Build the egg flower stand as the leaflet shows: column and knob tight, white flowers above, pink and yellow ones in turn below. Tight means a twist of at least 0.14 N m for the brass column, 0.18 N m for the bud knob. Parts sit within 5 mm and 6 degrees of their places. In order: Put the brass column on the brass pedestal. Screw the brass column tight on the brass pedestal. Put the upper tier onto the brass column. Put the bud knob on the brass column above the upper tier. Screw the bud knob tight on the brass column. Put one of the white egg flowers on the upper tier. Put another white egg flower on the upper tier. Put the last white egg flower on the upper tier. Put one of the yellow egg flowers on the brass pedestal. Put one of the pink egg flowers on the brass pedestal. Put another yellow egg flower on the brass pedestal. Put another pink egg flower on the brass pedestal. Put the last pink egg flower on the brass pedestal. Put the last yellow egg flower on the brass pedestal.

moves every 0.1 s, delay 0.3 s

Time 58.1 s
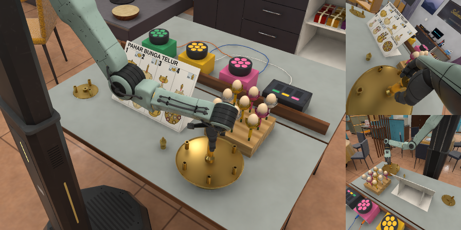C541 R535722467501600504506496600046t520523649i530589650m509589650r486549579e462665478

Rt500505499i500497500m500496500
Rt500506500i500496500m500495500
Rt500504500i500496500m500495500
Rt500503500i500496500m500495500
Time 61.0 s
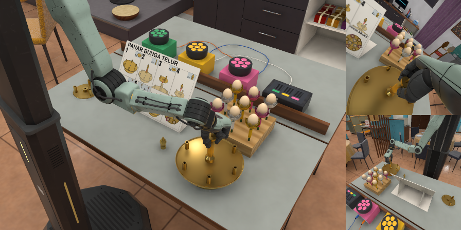C541 R534722468503600503570496571018t519536648i531574649m508572650r486550569e445676486

R500499501499528499500
R500499501499528500500
R500499501500528500500
R500499501500528499500
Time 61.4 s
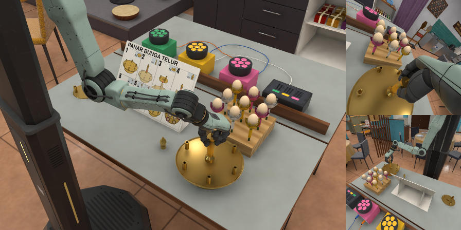C541 R534722468504600502594496535018t519535648i531574649m508572650r486551568e435680493

R500499501499528500500
R500500501499528500500
R500500502499528500500
R500499502499528500500
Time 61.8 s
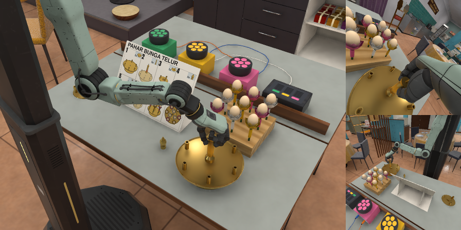C541 R534722468504600500600496493018t519535648i531574649m508572650r486551568e427682499

R501500501499528500500
R501500501499528500500
R500500501500528500500t503507499i499498500r500501499
R501500501500528500500
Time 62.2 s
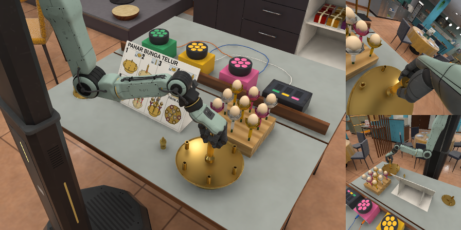C541 R534722469503600498588496452018t519535648i531574649m508572650r486551568e425682502

R501500501499528501500
R501500501499528501500
R501500501500528501500
R501500501500528501500
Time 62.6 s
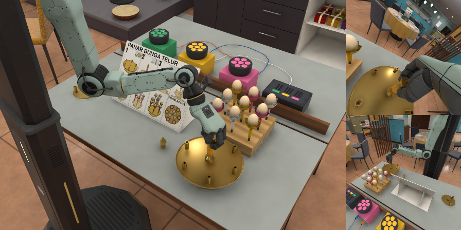C541 R534722469503600497560496420018t519535649i530574650m508572650r486552567e428682503

R501500501500528501500
R502500502500528501500
R502500501500528501500
R501500501500528501500
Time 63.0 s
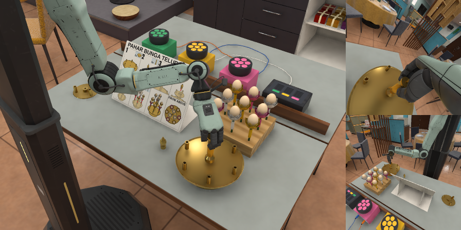C541 R535722469501600496522496402018t519536649i530574650m508572650r486552567e438680504

R501500501500524501500
R502500500500518501500
R502500500500510501500
hold
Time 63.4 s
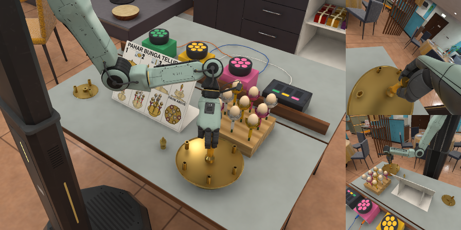C541 R535722469500600496480496402018t519536649i530574650m508572650r486552567e450676504

hold
Rt502505499i500498500m500497499
Rt500501500i500499500m500499500
Rt500499500i500501500m500501500
hold
Rt500499500i500502500m500501500
